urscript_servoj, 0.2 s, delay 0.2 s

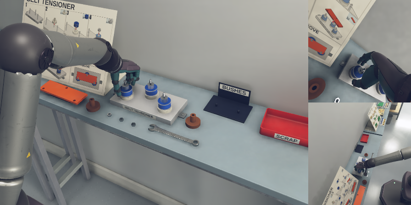R joints 11 27 25 97 -39 25 38, 618 81 942, 0 0 -100, 100 1 0, 55, tips 15 12 125, 24 81 126, 6 82 126, -10 41 58, -22 41 53. Torso joints 606. Base. Camera -100 -523 1641, 64 43 -64, 52 -85 -6
servoj([0.1911, 0.4799, 0.4348, 1.6882, -0.6760, 0.4363, 0.6558])
rq_move(108)
set_thumb([0.015, 0.012, 0.125])
set_index([0.024, 0.081, 0.126])
set_middle([0.006, 0.082, 0.126])
set_ring([-0.010, 0.041, 0.058])
set_little([-0.022, 0.041, 0.053])
set_torso([0.606])
set_base([0.000, 0.000, 0.0000])

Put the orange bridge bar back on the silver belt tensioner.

servoj([0.2350, 0.4501, 0.4914, 1.6577, -0.6281, 0.4999, 0.5988])
rq_move(106)
set_thumb([0.015, 0.011, 0.125])
set_index([0.024, 0.082, 0.125])
set_ring([-0.010, 0.040, 0.064])
set_little([-0.021, 0.040, 0.058])
